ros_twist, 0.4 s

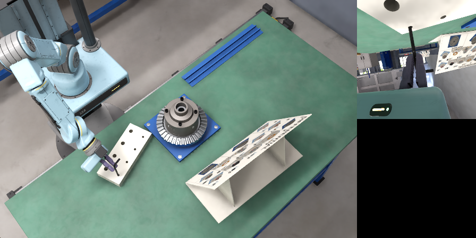R 551 -122 96, 77 19 -62, -24 97 0, 6. Base. Camera 1176 -290 1453, -39 30 -87, 66 75 -4

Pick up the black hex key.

twist: {linear: {x: -0.002, y: 0.001, z: -0.012}, angular: {x: 0.00, y: 0.00, z: 0.00}}
gripper: {position: 0.000}
cmd_vel: {linear: {x: 0.000, y: 0.000}, angular: {z: 0.000}}
